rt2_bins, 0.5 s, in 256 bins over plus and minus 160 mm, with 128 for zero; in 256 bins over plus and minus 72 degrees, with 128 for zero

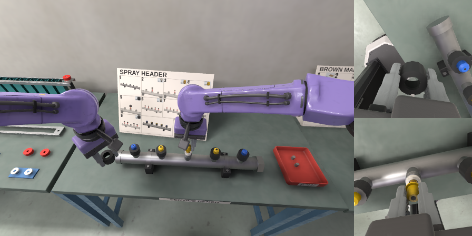R 456 -8 145, 0 0 -100, 0 -100 0, 18. L 376 244 174, 0 0 -100, 78 -62 0, 37. Base. Head 5 46. Camera 130 7 622, 69 5 -72, 8 -100 0

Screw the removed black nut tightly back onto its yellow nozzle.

0 128 128 118 128 128 128 255 128 128 128 128 128 128 254 128 128 128 128 128
